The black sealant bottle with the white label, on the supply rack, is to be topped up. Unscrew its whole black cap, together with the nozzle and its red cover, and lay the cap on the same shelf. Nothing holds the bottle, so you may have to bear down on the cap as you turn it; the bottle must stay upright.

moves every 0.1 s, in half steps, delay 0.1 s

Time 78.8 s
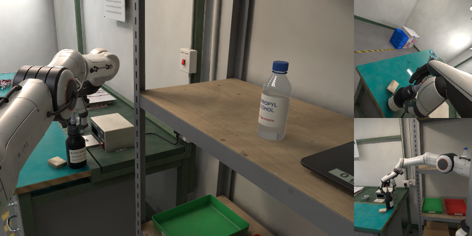C521 R411613524494600506425492565057t521527677i534606678m508606677r486557592l470555583e440540399

R503496497495534509500
R503496497496534505500
R503496497497536503500
R503496497499536504500
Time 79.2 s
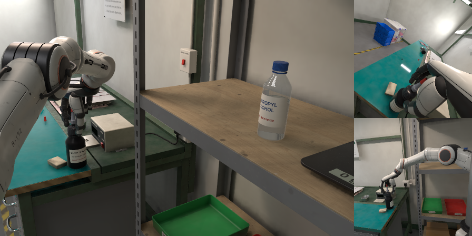C521 R411612524490599504445491583057t521527677i534606678m508606677r486557594l470555584e438528395

R503496497498536506500
R503496497496536507500
R503496497496534507500
R503496497497534510500
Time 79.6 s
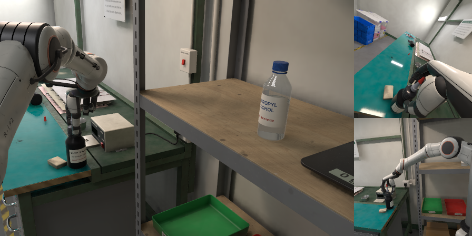C521 R411612524485599505471491595057t521527677i534606678m508606677r486557594l470555584e436521392

R503496497497532513500
R505498497496532515500
R505498497497532516500
R505498497499530517500
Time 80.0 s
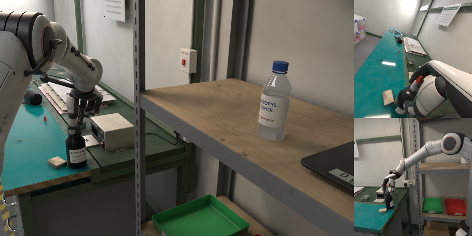C521 R411612524474596507500492600057t521527677i534606678m508606677r486557594l470555584e435517389

R505498494499528517500
R505498494499526517500
R505500494500522516500
R504500495501512508500
